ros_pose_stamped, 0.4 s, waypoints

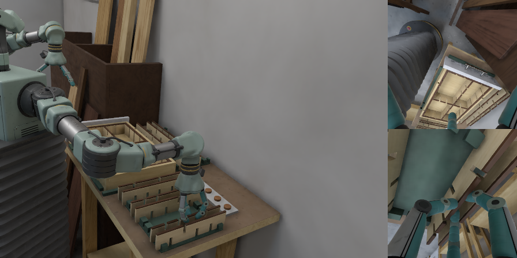R 127 -728 57, -7 -13 -99, -49 -86 15, 22, tips 0 2 140, 21 18 147, -21 18 148. L 423 170 265, 0 0 -100, 89 45 0, 142, tips 0 109 127, 95 -55 129, -95 -55 129. Base. Camera -713 -1085 715, 85 38 -37, 44 -89 11
right_pose: {position: {x: 0.1267, y: -0.7281, z: 0.0568}, orientation: {x: 0.964, y: -0.254, z: -0.018, w: 0.071}}
right_gripper: {position: 0.0219}
right_thumb: {thumb_x: 0.0000, thumb_y: 0.0017, thumb_z: 0.1397}
right_index: {index_x: 0.0211, index_y: 0.0178, index_z: 0.1472}
right_middle: {middle_x: -0.0210, middle_y: 0.0179, middle_z: 0.1475}
left_pose: {position: {x: 0.4228, y: 0.1696, z: 0.2652}, orientation: {x: 0.525, y: 0.851, z: -0.002, w: 0.001}}
left_gripper: {position: 0.1421}
left_thumb: {thumb_x: 0.0000, thumb_y: 0.1092, thumb_z: 0.1270}
left_index: {index_x: 0.0949, index_y: -0.0549, index_z: 0.1290}
left_middle: {middle_x: -0.0949, middle_y: -0.0548, middle_z: 0.1290}
base: {forward: 0.0000, left: 0.0000, turn_left: 0.000}

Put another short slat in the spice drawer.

right_pose: {position: {x: 0.1292, y: -0.7263, z: 0.0585}, orientation: {x: 0.961, y: -0.253, z: -0.031, w: 0.107}}
right_gripper: {position: 0.0184}
right_thumb: {thumb_x: 0.0000, thumb_y: 0.0230, thumb_z: 0.1193}
right_index: {index_x: 0.0156, index_y: 0.0004, index_z: 0.1424}
right_middle: {middle_x: -0.0128, middle_y: -0.0016, middle_z: 0.1415}
left_pose: {position: {x: 0.4230, y: 0.1697, z: 0.2651}, orientation: {x: 0.525, y: 0.851, z: -0.002, w: 0.002}}
left_thumb: {thumb_x: 0.0000, thumb_y: 0.1093, thumb_z: 0.1269}
left_index: {index_x: 0.0957, index_y: -0.0555, index_z: 0.1280}
left_middle: {middle_x: -0.0957, middle_y: -0.0554, middle_z: 0.1280}
base: {forward: 0.0000, left: -0.0001, turn_left: -0.001}
